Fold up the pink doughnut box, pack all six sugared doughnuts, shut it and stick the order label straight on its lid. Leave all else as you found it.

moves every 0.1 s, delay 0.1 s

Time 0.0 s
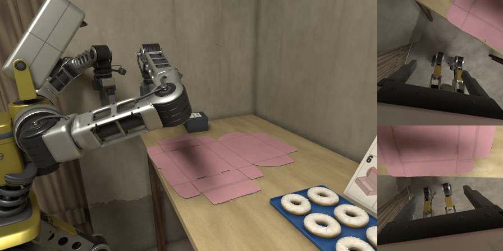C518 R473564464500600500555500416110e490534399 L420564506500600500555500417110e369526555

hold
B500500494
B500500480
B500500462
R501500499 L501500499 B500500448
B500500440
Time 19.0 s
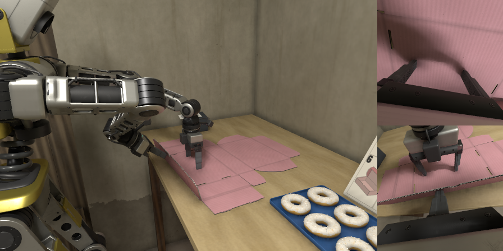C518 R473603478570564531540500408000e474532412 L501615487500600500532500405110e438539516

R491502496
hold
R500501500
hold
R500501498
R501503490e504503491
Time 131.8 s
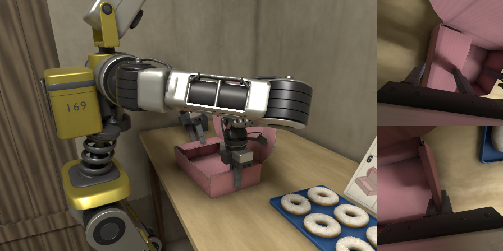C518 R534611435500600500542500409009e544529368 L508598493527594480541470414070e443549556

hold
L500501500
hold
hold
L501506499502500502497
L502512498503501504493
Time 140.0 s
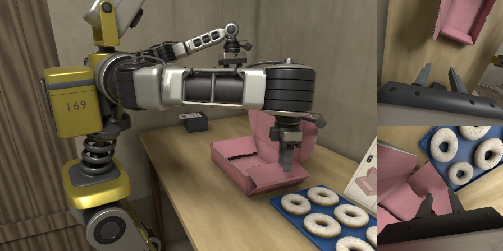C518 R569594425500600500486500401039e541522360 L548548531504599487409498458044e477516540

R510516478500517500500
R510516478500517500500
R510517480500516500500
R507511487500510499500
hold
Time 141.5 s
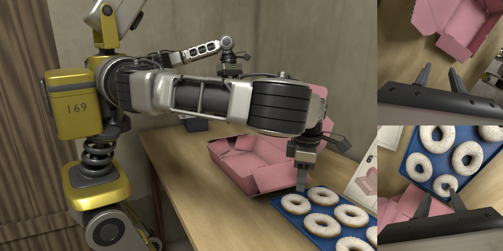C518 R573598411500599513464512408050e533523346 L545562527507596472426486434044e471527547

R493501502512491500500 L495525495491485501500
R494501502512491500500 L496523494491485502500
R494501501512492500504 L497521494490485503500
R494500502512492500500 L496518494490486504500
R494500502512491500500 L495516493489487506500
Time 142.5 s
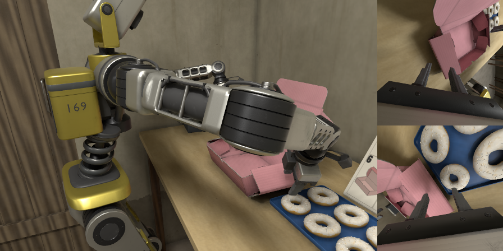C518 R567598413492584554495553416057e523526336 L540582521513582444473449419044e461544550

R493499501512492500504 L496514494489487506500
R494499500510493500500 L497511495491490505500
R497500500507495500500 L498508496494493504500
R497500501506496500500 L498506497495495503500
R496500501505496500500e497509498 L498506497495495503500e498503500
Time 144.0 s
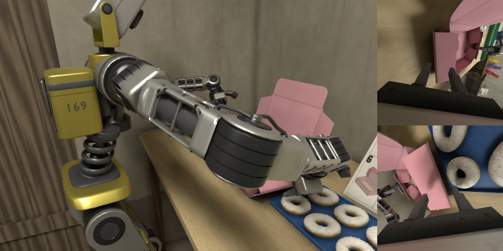C518 R563597414484570569508571430061e518537334 L538589517517571432498431427044e456550550

Re495513500
Re495514501
Re494517501
Re493519502
Re492522504
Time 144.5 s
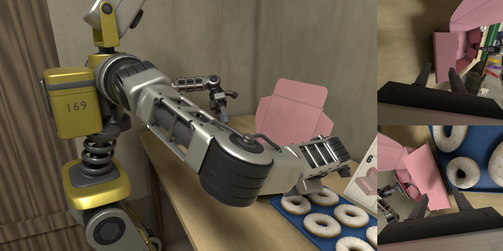C518 R563597414483570569508571430061e515545334 L538589517517571432498431427044e456550550

Re492524505
Re491526507
Re491528510
Re491529513
Re491530515
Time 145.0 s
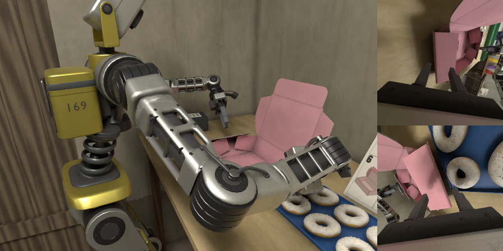C518 R563597414484570569508571430061e510559339 L538589517517571432498431427044e456550550

R500500501501499500505e492528517 L499501499499498501500
R497500501505496499500e492523515 L498506497495494503500
R494499501510493499504e493516511 L497512495491489505500
R493499501512491500500 L496515495489487506500
R494499501511492500500 L497513495489488506500
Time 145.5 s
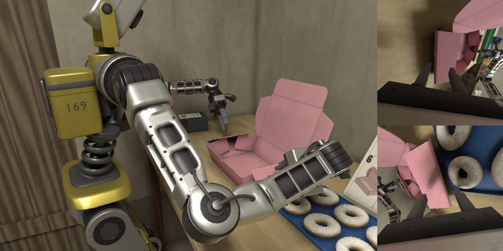C518 R561597414479563575514577438065e506570346 L537592516521566428510426434044e453554550

R496499500507495500500 L498508497
L499503499498498501500
R500500500
hold
hold
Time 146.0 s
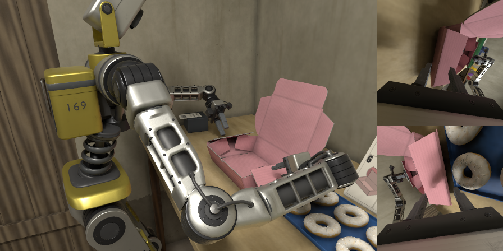C518 R560597414475557578517582446065e506571347 L536595515525562425519421441044e451556550

hold
R495508511 L506510484
R491515521 L511519471501500501500
R494509520499500499500 L510514472504500502500
R499497514498500499500 L506501484509500503500
R502493510497500499500 L503496491511500503500
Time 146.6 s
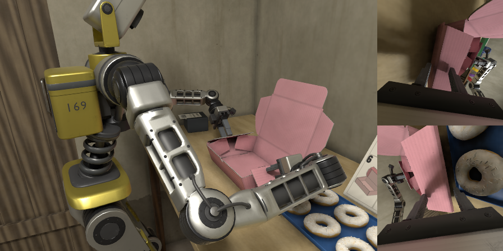C518 R558600421475558578518581445065e507573349 L539600506524565428520424438044e455557547

R502495508496500498500 L503497492511500504500
R502497506495500498500 L503498493511500504500
R501498505496500499500 L502499494511500504503
R501498503498500499500 L501501497513500505500
R500499501 L500504498514500506494
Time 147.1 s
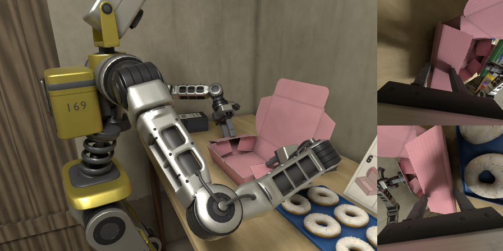C518 R559598425476564573520577439065e509572350 L540599502519580444525441423047e460552547

L500507499515500506500
L499510501515500506500e515488496
L499512502511500505500
L498514503
L498515504
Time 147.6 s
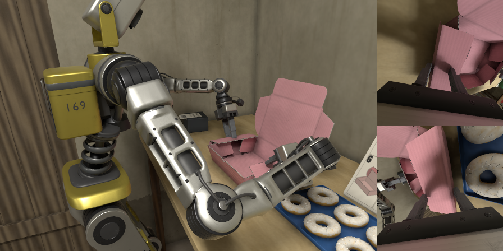C518 R559598425477564573520577439065e509572350 L541598501514591461528459413043e465547545

hold
hold
hold
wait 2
R502501502
hold
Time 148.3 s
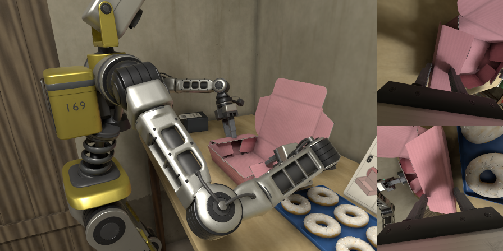C518 R559598425477564573520577439065e509572350 L541598501514591461528458413043e465547545

hold
hold
L498502503504501502504
L498491503505504502500
L499484499507509500497
L500483498509513498500
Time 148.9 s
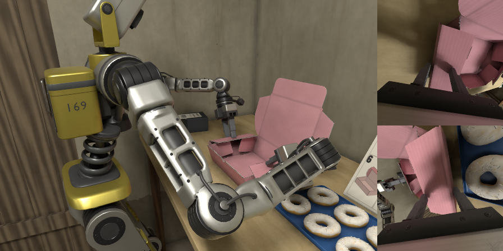C518 R559598425476564573520577439065e510572351 L540596502511593464525462411046e467544545

L500487497510516497500
L499489497509516497500
R500500500 L497493492508516497500
L494497485507516497500
L493499482507517496503
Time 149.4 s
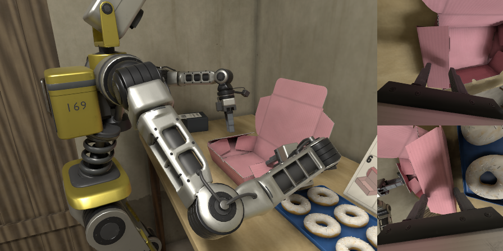C518 R559598425476564573520577439065e510572350 L539590498509597477496477403044e471540544

L493499483507517496500
L494499484507516496500
L495499483507516496495
L495500483507517496500e508493495
L494500483507517496500
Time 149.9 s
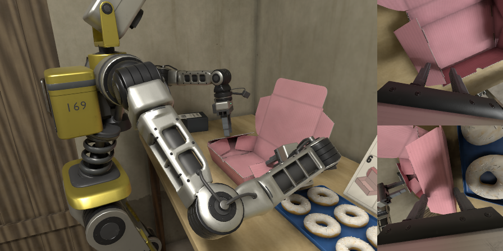C518 R559598425476564573520577439065e510572350 L536589489511598486465491407042e474538541

L494500482507516496500
L494500482507516496500
L494500483507516497500
L494500483507516497500
L492502483507517497500
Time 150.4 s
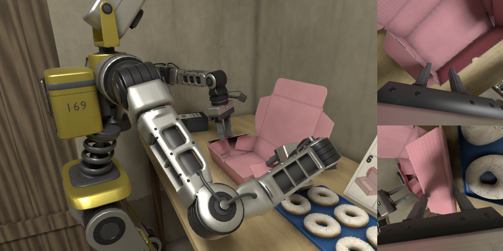C518 R559598425476564573520577439065e510572350 L532589480516599495438506422042e478536538

L490504484507517497503
L490505485507517498500
L490505485508516499495
L490505484508516498500
L489505484507517498500
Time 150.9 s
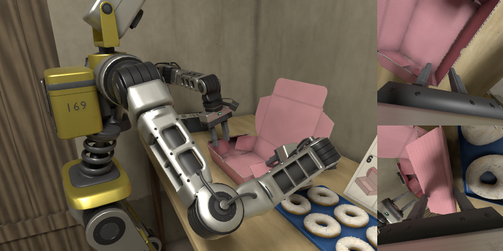C518 R559598425476564573520577439065e510572350 L527591472520598503418519446040e481535533

L489506484507517499500
L490505485507515499500
L494503490505509499500
L498501497
hold
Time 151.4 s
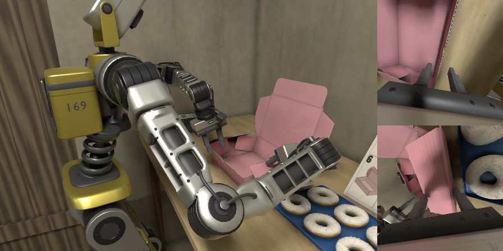C518 R559598425476564573520577439065e510572350 L522594465525597509408526470040e485534528

hold
L503512501500500499503
L506524502500500498492
L508530503e499511497
L509528504500500500484
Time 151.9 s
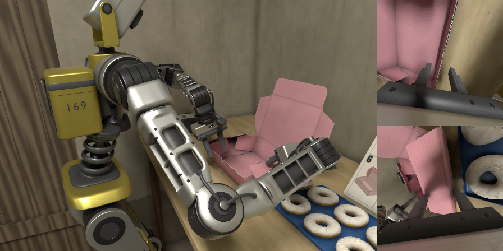C518 R559598425476564573520577439065e510572350 L524600466526596509409527470032e484538528

L508527503
L506525502
L503515501
L501505500
hold
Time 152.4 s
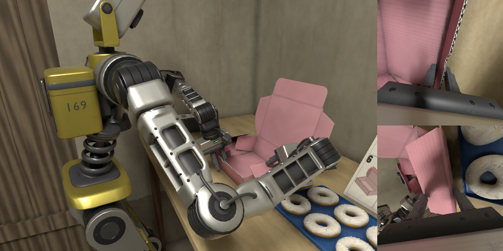C518 R559598425476564573520577439065e510572350 L527611467526596509409527470022e484542526

L500500500500500500478
hold
hold
hold
hold
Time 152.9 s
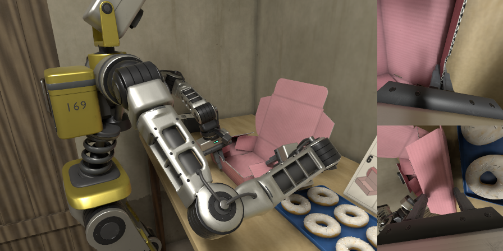C518 R559598425476564573520577439065e510572350 L527611467526596509409527470002e484542526

hold
L500500500500500501500
L501500500498500507500
L503500501495500514500
L503500501494500517500
L502500501494499516500
R502499503499499500500 L500501500496498511500
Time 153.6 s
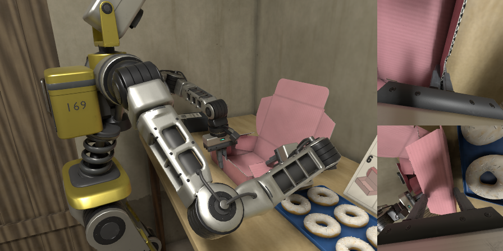C518 R559598425477564573520577439065e510572350 L528611467503600501405504469002e485543524

R503499507497497499503 L498501500499497504500
R503499513493495497500 L495501500500496501500
R502499516489494496495 L493501500500494500500
R501499519487494494500 L493501500500493500500
R500499520486493493500 L493501500500493500500
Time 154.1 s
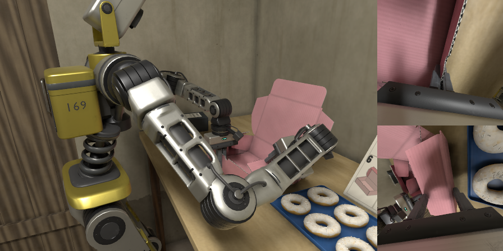C518 R561598432474576560529565430063e518570357 L526611467500600500408500460002e484544525

R499500521486493492500 L493501500500494500500
R499501522486494492500 L493501499500494501500
R499503520486495492500 L493501498500495501500
R499504519486496492500 L494501499500496501500
R499503516488497492500 L496501499500497501500
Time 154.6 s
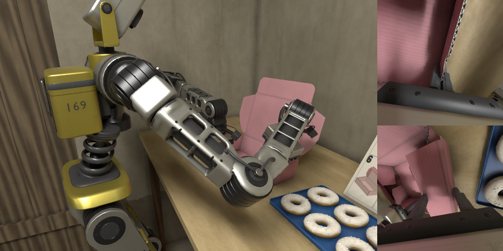C518 R561598443480592535545540420063e528567369 L523611467501600501413501450002e483544526

R498503513490498493500 L497501500
R498503508493499495500e507496510
R498502504496500497500e506495503
R499502502498500499500e503497500 Le501497500
hold
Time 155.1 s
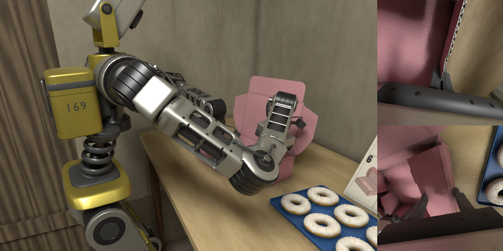C518 R560599446487597522549526417063e532565374 L522611467501600501414501448002e483544527

hold
hold
R501503501 L499501499500501501521
R503503500500499500500
R503503500
L501497501500500500506
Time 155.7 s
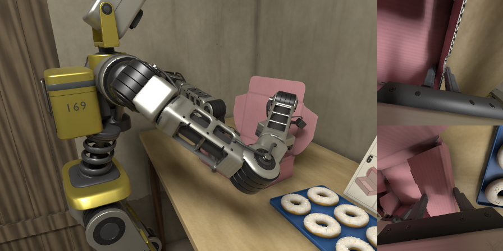C518 R561599446487597522550526417063e532564374 L521612467500600501414500449023e483544526

L501481501
R500503499500500500500 L502465501500500500505
L502458502499500500500
L501461505497500499500
L501472517492499497500
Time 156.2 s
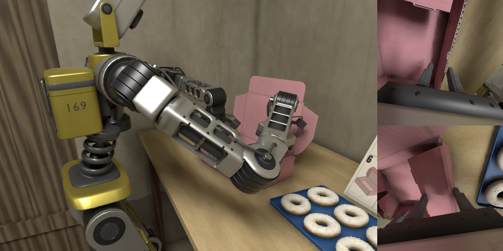C518 R561599446487597522550526418063e532564374 L522597468500600499414500449034e483537530

L501484529487498494504
R500503499 L500489534484498492500
L499489534484498492500
L499488535484498493500
L499488536484498493504e454502528
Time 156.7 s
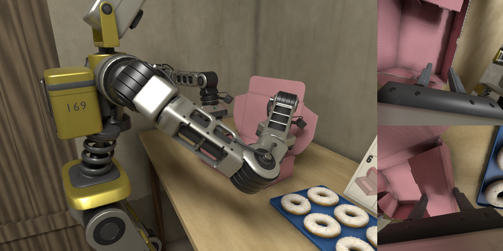C518 R561599446487597522550526418063e532564374 L523588483512596475416496447038e463539550

L499488535484499492500e455502523
L500489534483499492500e457504517
L501489535483498492500
L504490534484498492500
L512494532484498492500
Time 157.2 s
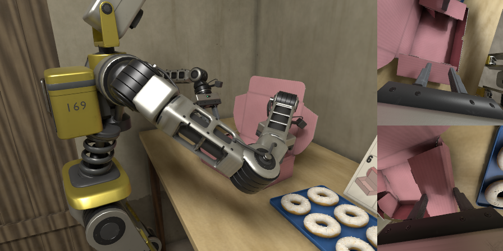C518 R561599446487597522550526418063e532564374 L523582502525581447416491446042e442541560

L522496529484498492504
L526497527484498492500
L526496526484498492500
L526496526484498492497
L527496528484498492500
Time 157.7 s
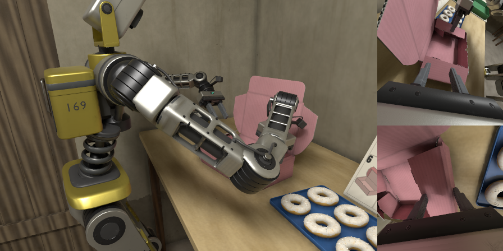C518 R561599446487597522550526418063e532564374 L535579517537557427417485447046e444548556

L527496528484498492500
L524497526485498493500
L515498517491499496500
L506499507497499498500
L501500501
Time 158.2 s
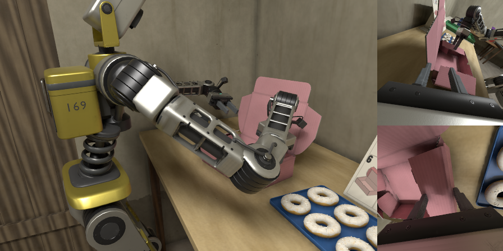C518 R561599446487597523550526418063e532564374 L547577528543534416416481450043e456552549

hold
L500501501500500501516
L499500502
L499499504500500500509
L505501506500503500500
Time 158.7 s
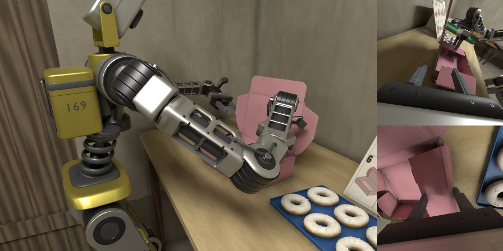C518 R561599447487597523550526418063e532564374 L546577528543534416416481449064e455552550

L512503506499506501496
L515506494498505501500
L514509480499502501484
L513512473
L514511471e503507494
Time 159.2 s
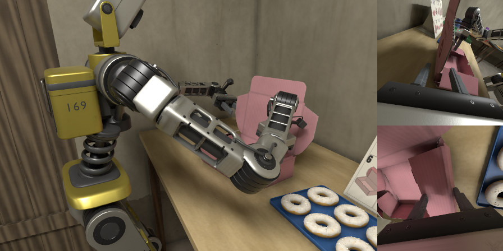C518 R561599447487597523550526417063e532564374 L552580525537533413413479455044e467550542

L510508479
L505503491
L501501499
hold
L500500500500500500460
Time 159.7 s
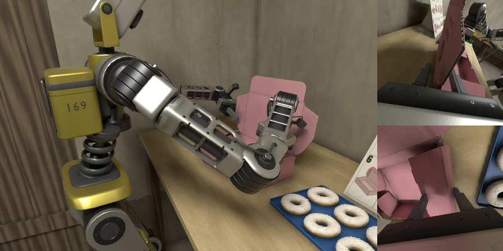C518 R561599447487597523550526417063e532564374 L555583517537533413413479455044e468551540

L500500500500500500460
L500500500500500500460
L500500500500500500489
hold
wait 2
L497500498502500498500
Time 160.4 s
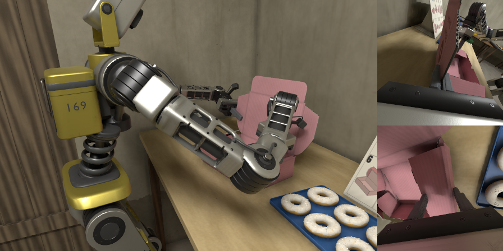C518 R561599447487597523550526417063e532564374 L555583517537533413413479455002e468552541

R500501498 L493499496504500494500
L491499494505500493500
L491499493505501493500
R499500500 L490500493505501492500
L490500493505500492500
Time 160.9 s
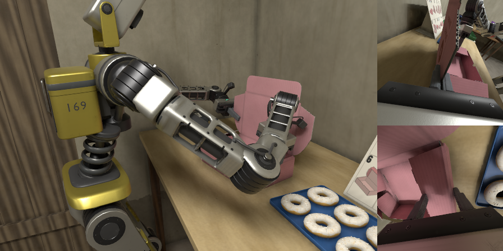C518 R561599446487597522550526417063e532564374 L551582515542534416412493454002e457556546

L493500495504500495500
hold
L500501499500501500500
hold
hold
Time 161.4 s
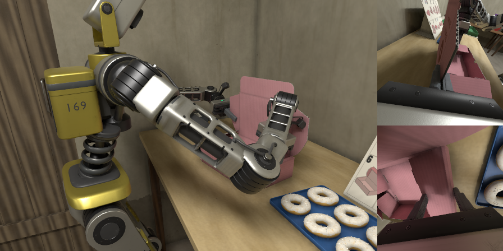C518 R561599446487597522550525417063e532564374 L549582514544534417411500454002e454557548

R502505503500501498500
R504509505500502496504
R505511505500502494500
R505511505500502494492
R507511504497502494500
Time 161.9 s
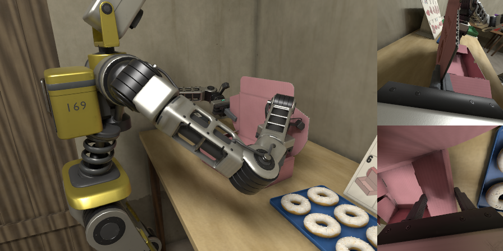C518 R563602448494597521550522416065e532565374 L549582514544534417411500454002e454557548

R507511506495501495500
R505508504496500497500
R502504502
hold
hold
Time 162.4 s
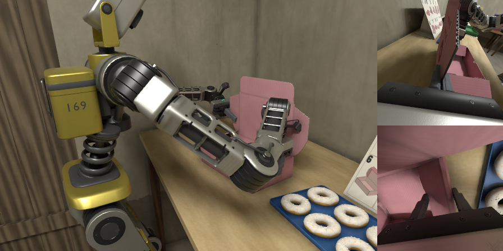C518 R565606449499599515549513414057e532565377 L549582514544534417411500454002e454557548

R504505502498500499490
R508510502495500497490
R509511504494500497489
R509510502494500498490
R507509501495499499490
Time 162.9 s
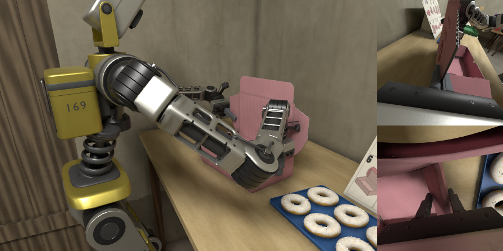C518 R568609448503600507549505413039e534565382 L549582514544535417412501453002e454557548

R507507499496500499481
R505504499498500500500
R503502500500500500492
R503501499
R503501499500500500493
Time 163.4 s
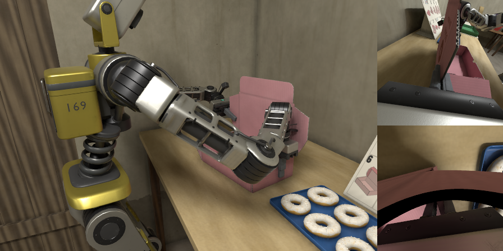C518 R571611447503600502550500413016e535564383 L549582515544534417412501453002e454557548

R503501498
hold
hold
hold
R500501500500501500496
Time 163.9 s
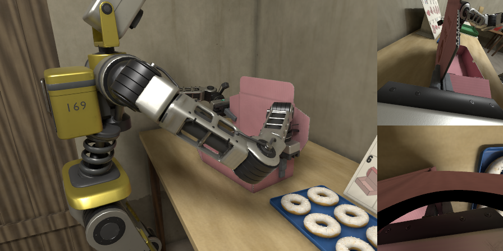C518 R572611446503600502550500414010e535563383 L549582514544534417412501453002e454557548

R500501500500501500508
hold
hold
hold
hold
R500501501500500500504 L501501497500500501532
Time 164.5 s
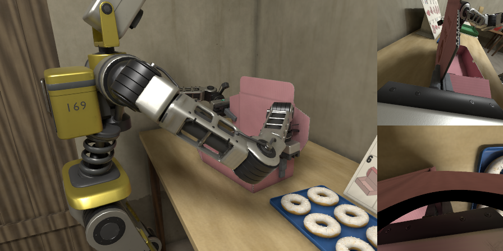C518 R572611446503600501550500413010e535563383 L549582514544535417412501453002e454557548

hold
hold
hold
hold
hold
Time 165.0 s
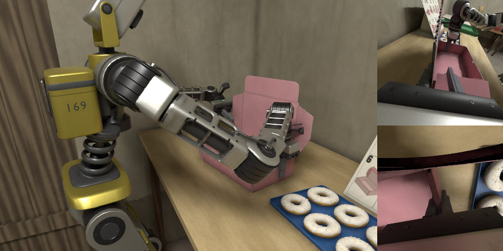C518 R572611446503600502550500414009e535563383 L549582513544535417412500453034e454557548

L496497507
L489491519
L483488528
L481487531e487489512
L479490520499498503484
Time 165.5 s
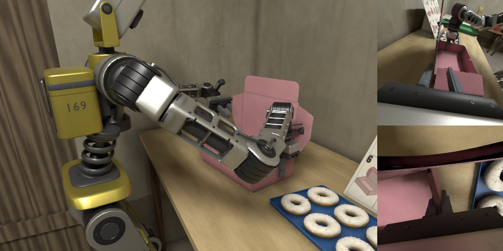C518 R572611446503600502550500414009e535563383 L543578524544535417412500453034e449554552

L474493501497493508500
L475496483495489512485
L483497476494488513500
L494500472494488513497
L503502469495488513500
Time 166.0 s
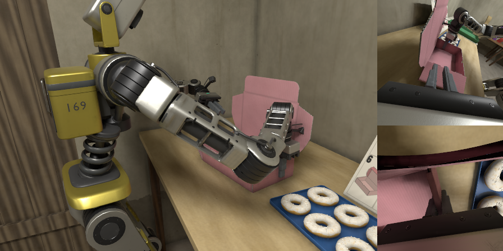C518 R572611446503600502550500414009e535563383 L533576517551539423424479439011e433552557

L507503468495488514500e501492503
L508503468494488514500e505490504
L507503468494488513496
L507504467495488513500
L507504467495487513495
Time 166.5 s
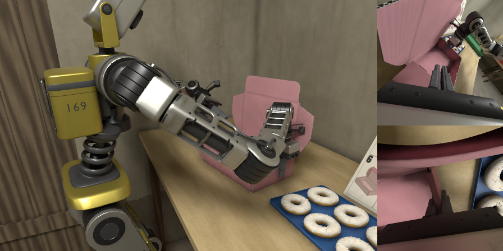C518 R572611446503600502550500414009e535564383 L536577499557546432447457427004e437548559

L507504466495487514500
L507505467494488514500
L507507470494487514500
L507509473495487514500
L507509474495487514500
